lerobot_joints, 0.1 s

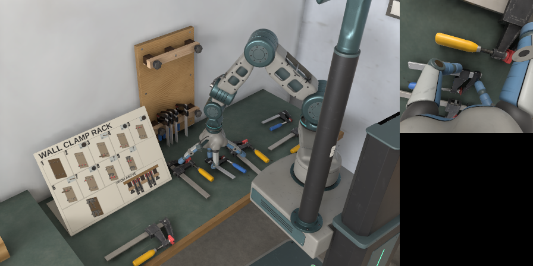R joints 43 -82 44 113 0 22 63, 459 112 21, 1 1 -100, 91 -41 1, 49, tips 0 -25 156, 125 0 136, 0 43 161, -126 0 136. Torso joints 558. Base. Camera -533 855 1119, 65 -45 -61, -57 -82 0
{"j1.pos": 42.8, "j2.pos": -81.6, "j3.pos": 44.3, "j4.pos": 113.0, "j5.pos": -0.2, "j6.pos": 21.6, "j7.pos": 62.9, "grip.pos": 31, "thumb_x.pos": 0.0, "thumb_y.pos": -25.2, "thumb_z.pos": 155.8, "index_x.pos": 125.5, "index_y.pos": 0.0, "index_z.pos": 136.2, "middle_x.pos": 0.0, "middle_y.pos": 43.1, "middle_z.pos": 160.8, "ring_x.pos": -126.1, "ring_y.pos": 0.0, "ring_z.pos": 135.7, "t1.pos": 558.3, "forward.pos": 0.0, "left.pos": 0.0, "turn_left.pos": 0.0}

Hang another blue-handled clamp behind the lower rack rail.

{"j1.pos": 42.5, "j2.pos": -80.0, "j3.pos": 44.9, "j4.pos": 111.7, "j5.pos": -0.6, "j6.pos": 22.5, "j7.pos": 64.8, "grip.pos": 22, "thumb_x.pos": 0.0, "thumb_y.pos": -15.0, "thumb_z.pos": 151.2, "index_x.pos": 125.8, "index_y.pos": 0.0, "index_z.pos": 135.8, "middle_x.pos": 0.0, "middle_y.pos": 28.4, "middle_z.pos": 157.8, "ring_x.pos": -125.8, "ring_y.pos": 0.0, "ring_z.pos": 135.1, "t1.pos": 558.2, "forward.pos": -0.1, "left.pos": 0.0, "turn_left.pos": 0.0}
